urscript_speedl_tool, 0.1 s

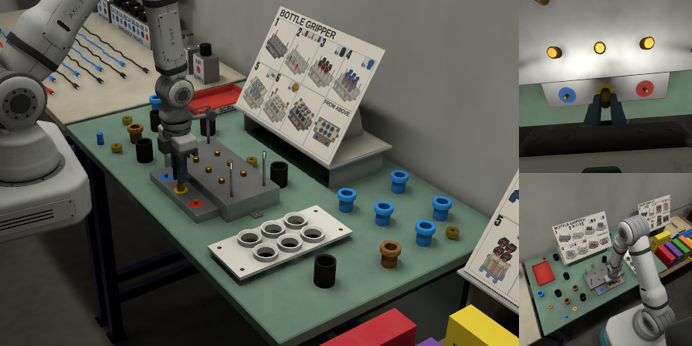R -186 849 1461, 0 100 0, 56 0 -83, 14. Base. Camera 1731, 0 50 87, 100 -1 0

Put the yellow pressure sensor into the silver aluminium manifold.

speedl(in_tool([0.000, 0.000, 0.000, 0.00, 0.00, 0.00]), a=5)
rq_move(188)
set_base([0.000, 0.000, 0.00])
